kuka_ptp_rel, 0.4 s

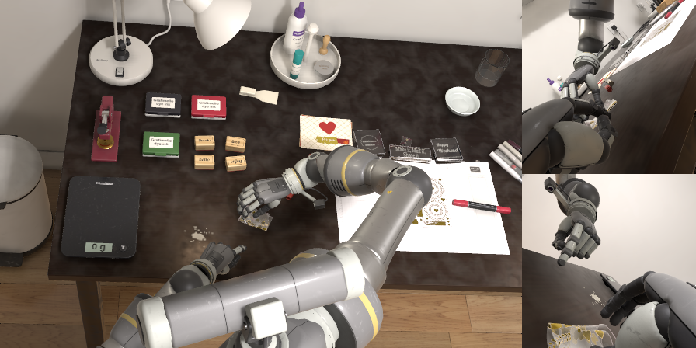R joints 70 82 -88 81 -2 61 53, 510 -388 783, 20 49 -85, 32 79 53, 29, tips 12 20 104, 17 61 105, 3 62 105, -10 62 102, -23 64 92. L joints 68 7 -85 98 34 -35 13, 457 -255 773, 7 -37 -93, -16 91 -38, 0, tips 27 -65 80, 25 -92 102, 5 -33 54, -8 -32 50, -18 -32 46. Torso joints 166. Camera -20 426 2360, 31 -48 -82, -72 -68 12

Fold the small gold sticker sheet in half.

R: PTP_REL {A1 3.56, A2 -5.64, A3 0.52, A4 -8.60, A5 -10.67, A6 14.12, A7 1.69}
R: GRIP(45.2)
R: SET_thumb({thumb_x 0.8, thumb_y -2.5, thumb_z -0.4})
L: PTP_REL {A1 -0.01, A2 0.12, A3 0.03, A4 0.22, A5 -0.02, A6 -0.09, A7 0.04}
